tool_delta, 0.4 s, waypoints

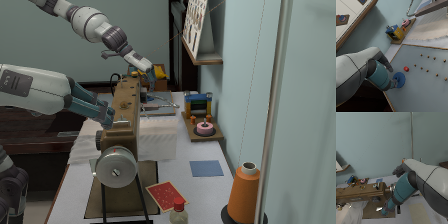R -185 240 537, 14 71 69, 98 0 -20, 119, tips 21 -14 152, 30 130 154, 6 130 155. L -107 484 1331, 14 98 12, -91 8 40, 17, tips 21 -32 153, 23 -84 155, 9 -54 93. Base. Camera 547, -1 41 91, 100 2 0

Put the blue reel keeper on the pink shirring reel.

R499500500t500500500i500500500m500500500 L495500504500499500501t500501500i500500500m500500500 B500500500
